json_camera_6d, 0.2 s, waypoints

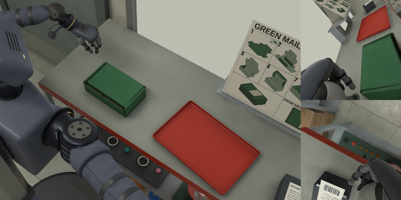R 413 388 1250, 74 -35 57, -15 75 64, 19, tips 16 23 124, 16 71 125, 6 43 73, -10 40 65, -21 39 59. L -238 -206 1617, 19 60 78, -95 -10 31, 1, tips 15 -35 124, 16 -59 126, 6 -44 74, -10 -40 66, -21 -39 60. Base. Camera 1370, 1 -56 -83
{"right": {"position": [0.413, 0.388, 1.250], "rotation": [0.656, 0.561, -0.506, -0.146, 0.751, 0.644], "gripper": 0.019, "thumb": [0.016, 0.023, 0.124], "index": [0.016, 0.071, 0.125], "middle": [0.006, 0.043, 0.073], "ring": [-0.010, 0.040, 0.065], "little": [-0.021, 0.039, 0.059]}, "left": {"position": [-0.238, -0.206, 1.617], "rotation": [-0.265, 0.794, -0.547, -0.945, -0.102, 0.310], "gripper": 0.001, "thumb": [0.015, -0.035, 0.124], "index": [0.016, -0.059, 0.126], "middle": [0.006, -0.044, 0.074], "ring": [-0.010, -0.040, 0.066], "little": [-0.021, -0.039, 0.060]}, "base": [0.000, 0.000, 0.000]}

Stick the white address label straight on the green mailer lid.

{"right": {"position": [0.433, 0.399, 1.278], "rotation": [0.652, 0.580, -0.488, -0.114, 0.712, 0.693], "gripper": 0.025, "thumb": [0.015, 0.019, 0.124], "index": [0.015, 0.075, 0.125], "middle": [0.006, 0.043, 0.075], "ring": [-0.010, 0.040, 0.067], "little": [-0.021, 0.039, 0.060]}, "left": {"position": [-0.244, -0.208, 1.625], "rotation": [-0.298, 0.786, -0.542, -0.936, -0.129, 0.328], "gripper": 0.000, "thumb": [0.015, -0.037, 0.124], "index": [0.017, -0.054, 0.126], "middle": [0.006, -0.043, 0.074], "ring": [-0.010, -0.040, 0.066], "little": [-0.021, -0.039, 0.059]}, "base": [0.000, 0.000, 0.000]}
